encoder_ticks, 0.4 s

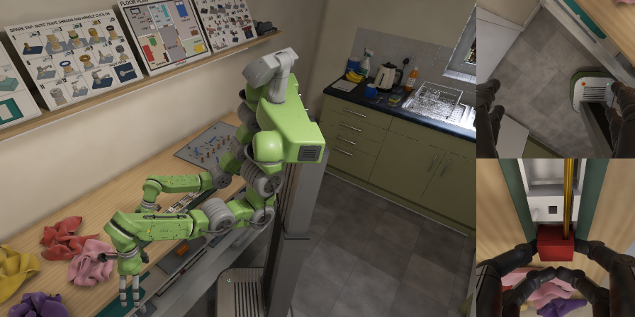R joints -21 14 11 77 164 93 33, 582 46 913, 32 33 -89, -76 65 -3, 32, tips 18 -23 147, 18 25 145, -18 6 142, -18 -7 142. L joints 29 3 94 21 72 -162 133, 477 423 1148, 0 0 -100, 0 -100 0, 126, tips 18 74 147, 18 -74 147, -18 -74 147, -18 74 147. Torso joints 816. Base. Camera 225 993 2068, -6 -80 -60, -100 4 5
1813,2213,2177,2922,3912,3108,2424,32,18,-23,147,18,25,145,-18,6,142,-18,-7,142,2381,2078,3117,2288,2872,204,3564,126,18,74,147,18,-74,147,-18,-74,147,-18,74,147,816,0,0,2048

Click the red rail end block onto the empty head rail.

1812,2212,2164,2910,3917,3079,2428,17,18,-5,141,18,1,138,-18,1,140,-18,-2,140,2379,2087,3111,2283,2871,204,3565,126,18,74,147,18,-74,147,-18,-74,147,-18,74,147,815,0,0,2048
